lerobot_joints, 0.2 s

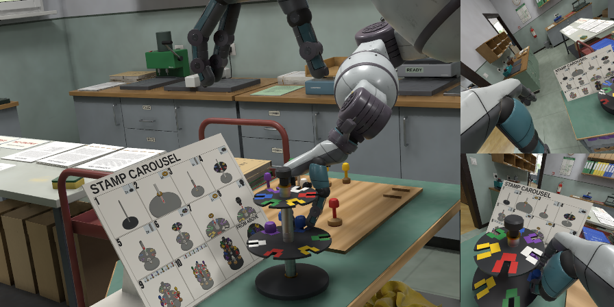R joints 102 20 -103 116 34 -76 121, 604 177 118, 4 34 -94, 99 -11 0, 9, tips 22 38 153, 24 79 155, 9 55 80. L joints 32 74 34 111 79 -103 11, 511 605 489, 0 0 -100, -100 0 0, 119, tips 21 14 152, 30 -130 154, 6 -130 154. Torso joints 497. Base. Camera 241 1377 590, 38 -89 -25, -93 -37 -10
{"right_j1.pos": 101.8, "right_j2.pos": 19.5, "right_j3.pos": -102.6, "right_j4.pos": 115.8, "right_j5.pos": 33.5, "right_j6.pos": -76.2, "right_j7.pos": 120.6, "right_grip.pos": 7, "right_thumb_x.pos": 21.7, "right_thumb_y.pos": 37.9, "right_thumb_z.pos": 152.6, "right_index_x.pos": 23.5, "right_index_y.pos": 78.7, "right_index_z.pos": 154.6, "right_middle_x.pos": 9.0, "right_middle_y.pos": 55.1, "right_middle_z.pos": 79.6, "left_j1.pos": 32.4, "left_j2.pos": 73.9, "left_j3.pos": 34.3, "left_j4.pos": 110.5, "left_j5.pos": 79.1, "left_j6.pos": -102.6, "left_j7.pos": 11.3, "left_grip.pos": 100, "left_thumb_x.pos": 21.4, "left_thumb_y.pos": 13.5, "left_thumb_z.pos": 151.9, "left_index_x.pos": 29.9, "left_index_y.pos": -129.6, "left_index_z.pos": 153.6, "left_middle_x.pos": 5.8, "left_middle_y.pos": -130.1, "left_middle_z.pos": 154.5, "t1.pos": 497.4, "forward.pos": 0.0, "left.pos": 0.0, "turn_left.pos": 0.0}

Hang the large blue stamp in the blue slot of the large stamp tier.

{"right_j1.pos": 103.4, "right_j2.pos": 22.6, "right_j3.pos": -103.7, "right_j4.pos": 113.8, "right_j5.pos": 35.4, "right_j6.pos": -62.9, "right_j7.pos": 109.2, "right_grip.pos": 0, "right_thumb_x.pos": 22.5, "right_thumb_y.pos": 43.9, "right_thumb_z.pos": 151.5, "right_index_x.pos": 24.3, "right_index_y.pos": 71.9, "right_index_z.pos": 152.4, "right_middle_x.pos": 9.0, "right_middle_y.pos": 55.1, "right_middle_z.pos": 79.5, "left_j1.pos": 32.3, "left_j2.pos": 73.9, "left_j3.pos": 34.2, "left_j4.pos": 110.6, "left_j5.pos": 79.0, "left_j6.pos": -102.6, "left_j7.pos": 11.3, "left_grip.pos": 100, "left_thumb_x.pos": 21.4, "left_thumb_y.pos": 13.5, "left_thumb_z.pos": 151.9, "left_index_x.pos": 29.9, "left_index_y.pos": -129.6, "left_index_z.pos": 153.6, "left_middle_x.pos": 5.8, "left_middle_y.pos": -130.1, "left_middle_z.pos": 154.5, "t1.pos": 498.2, "forward.pos": -0.1, "left.pos": 0.1, "turn_left.pos": 0.0}
